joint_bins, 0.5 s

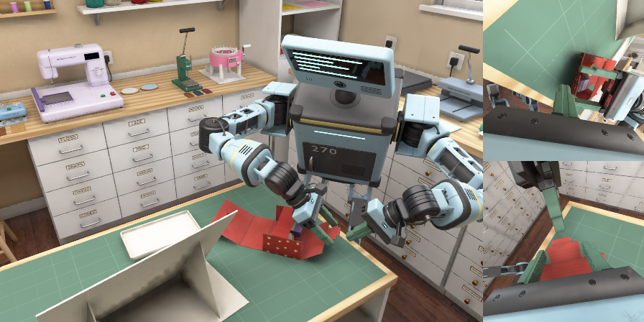R joints 127 26 -94 92 -62 48 -34, 539 43 66, -1 71 -70, 100 0 -2, 70. L joints 104 43 -62 99 106 -71 -128, 540 100 69, 1 -70 -71, 1 -71 70, 0. Torso joints 330. Base. Camera 1406 101 798, -80 -30 -51, -35 94 -1

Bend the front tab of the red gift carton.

127 126 128 126 128 128 127 118 130 119 128 127 126 129 135 0 128 128 128 128
